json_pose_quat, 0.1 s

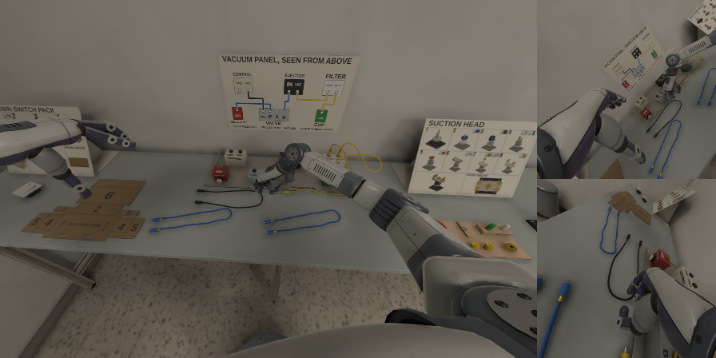R 599 -120 36, -8 4 -100, 38 92 0, 14, tips 17 27 106, 17 67 108, 6 44 75, -10 40 66, -21 39 59. L 459 220 377, 26 -22 -94, -72 60 -35, 96, tips 15 12 123, 21 -106 124, 4 -106 125, -13 -107 122, -28 -104 102. Base. Head -13 46. Camera 128 -19 616, 68 -16 -72, -23 -97 0
{"right": {"position": [0.599, -0.120, 0.036], "rotation": [0.042, -0.195, -0.980, -0.010], "gripper": 0.014, "thumb": [0.017, 0.027, 0.106], "index": [0.017, 0.067, 0.108], "middle": [0.006, 0.044, 0.075], "ring": [-0.010, 0.040, 0.066], "little": [-0.021, 0.039, 0.059]}, "left": {"position": [0.459, 0.220, 0.377], "rotation": [0.073, -0.416, 0.892, -0.159], "gripper": 0.096, "thumb": [0.015, 0.012, 0.123], "index": [0.021, -0.106, 0.124], "middle": [0.004, -0.106, 0.125], "ring": [-0.013, -0.107, 0.122], "little": [-0.028, -0.104, 0.102]}, "base": [0.000, 0.000, 0.000], "head": [-0.234, 0.801]}

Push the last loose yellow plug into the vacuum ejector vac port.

{"right": {"position": [0.599, -0.121, 0.037], "rotation": [0.044, -0.195, -0.980, -0.010], "gripper": 0.010, "thumb": [0.017, 0.030, 0.105], "index": [0.018, 0.061, 0.106], "middle": [0.006, 0.043, 0.073], "ring": [-0.010, 0.040, 0.065], "little": [-0.021, 0.039, 0.058]}, "head": [-0.232, 0.801]}
